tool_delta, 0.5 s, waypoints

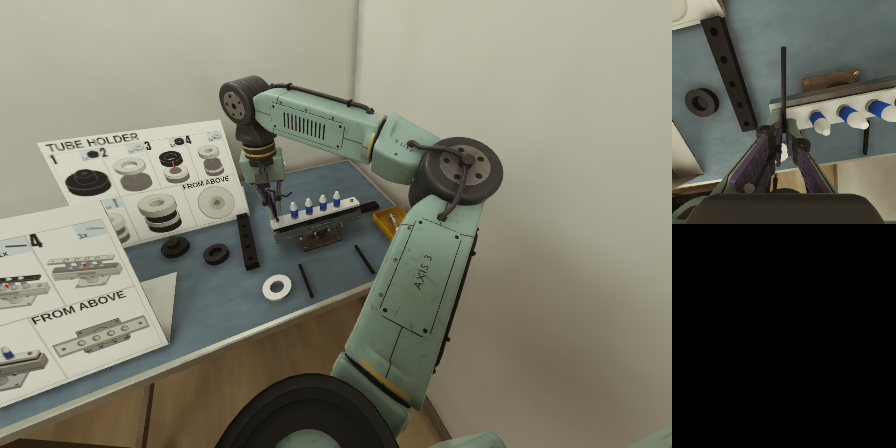R -154 355 438, 0 100 0, 98 0 21, 4. Base. Head -16 43. Camera 493, 0 68 73, 100 0 0

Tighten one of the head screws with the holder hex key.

R500504502501499546496
